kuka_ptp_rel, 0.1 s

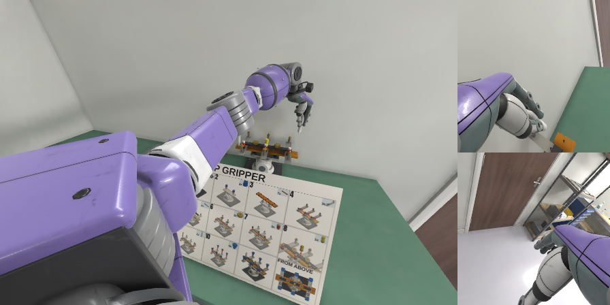R joints 46 110 21 99 103 -92 23, 380 -438 475, 0 0 -100, 98 -18 0, 96, tips 15 -12 123, 21 106 124, 4 106 125, -13 107 122. L joints 119 47 -67 35 77 -66 -5, 679 488 286, 7 -5 -100, -99 -15 -7, 4, tips 15 -36 125, 24 -52 126, 6 -57 125, -10 -43 56. Torso joints 431. Base. Head 63 32. Camera 127 80 517, 39 76 -52, 89 -45 0

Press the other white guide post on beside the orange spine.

R: PTP_REL {A1 0.03, A2 -0.07, A3 -0.04, A4 -0.06, A5 -0.04, A6 -0.02, A7 -0.08}
L: PTP_REL {A1 0.00, A2 0.04, A3 -0.03, A4 0.17, A5 -0.05, A6 -0.02, A7 0.14}
L: GRIP(0.0)
SET_base({forward -0.3, left -0.5, turn_left -0.03})
